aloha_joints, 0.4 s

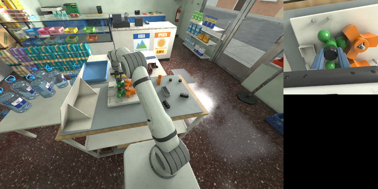R joints -19 48 65 0 67 21, 700 217 128, -1 0 -100, -4 -100 0, 31. Torso joints 509. Base. Camera 1 136 678, 66 -12 -74, -18 -98 0
[-0.326, 0.833, 1.137, 0.003, 1.178, 0.367, 0.28, 0.509, 0.000, 0.000, 0.000]

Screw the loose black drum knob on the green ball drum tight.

[-0.330, 0.829, 1.146, -0.006, 1.171, 1.345, 0.16, 0.509, 0.000, 0.000, 0.001]
